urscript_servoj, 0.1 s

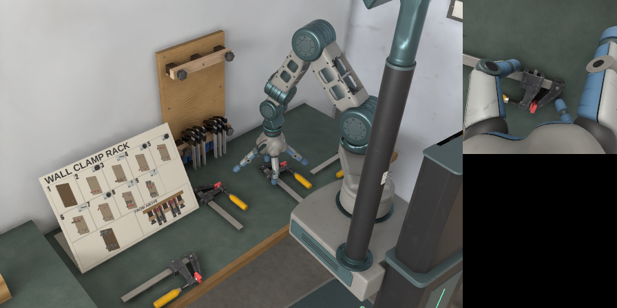R joints 37 -54 37 126 1 18 44, 481 -14 26, -1 -2 -100, 90 -44 0, 103, tips 0 -61 158, 124 0 138, 0 61 158, -124 0 138. Torso joints 551. Base. Camera -533 855 1119, 65 -45 -61, -57 -82 0
servoj([0.6384, -0.9431, 0.6393, 2.2070, 0.0158, 0.3063, 0.7601])
rq_move(91)
set_thumb([0.000, -0.061, 0.158])
set_index([0.124, 0.000, 0.138])
set_middle([0.000, 0.061, 0.158])
set_ring([-0.124, 0.000, 0.138])
set_torso([0.551])
set_base([0.000, 0.000, 0.0000])

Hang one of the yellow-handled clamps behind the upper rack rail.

servoj([0.6374, -0.9420, 0.6504, 2.2044, 0.0159, 0.2979, 0.7597])
rq_move(90)
set_middle([0.000, 0.062, 0.158])
set_ring([-0.124, 0.000, 0.139])
